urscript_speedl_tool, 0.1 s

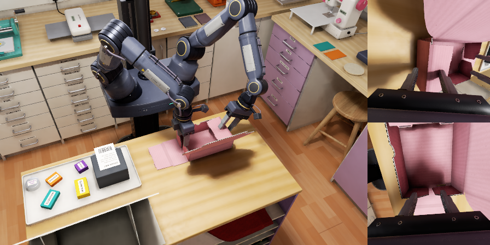R 20 979 837, 1 100 -1, 40 -1 -92, 53. L 204 986 910, -48 86 -19, -79 -51 -32, 48. Base. Camera 1051, 2 73 69, 100 -2 0

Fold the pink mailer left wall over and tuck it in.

speedl(in_tool([0.000, 0.000, 0.000, 0.00, 0.00, 0.00]), a=5) # right
rq_move(130) # right
speedl(in_tool([0.000, -0.009, 0.043, 0.93, -0.01, -0.06]), a=5) # left
rq_move(157) # left
set_base([0.000, 0.000, 0.00])
